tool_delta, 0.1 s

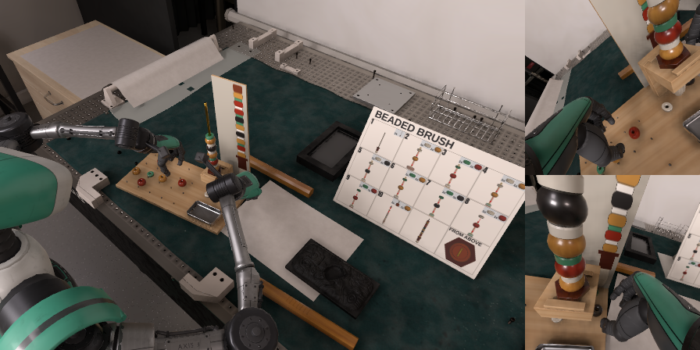R -80 838 736, -26 93 27, 72 0 70, 22, tips 15 21 124, 15 72 125, 6 44 75, -10 40 66, -22 39 60. L -271 820 827, 0 100 0, -56 0 -83, 23, tips 15 -21 124, 15 -73 125, 6 -44 75, -10 -41 66, -22 -39 60. Base. Camera 1706, 0 72 70, 100 1 0

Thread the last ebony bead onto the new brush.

R502501511500500500499t500500500i500500500m500500500r500500500l500500500 L500500500500500500501t500500500i500500500m500501500l500501499 B500500500
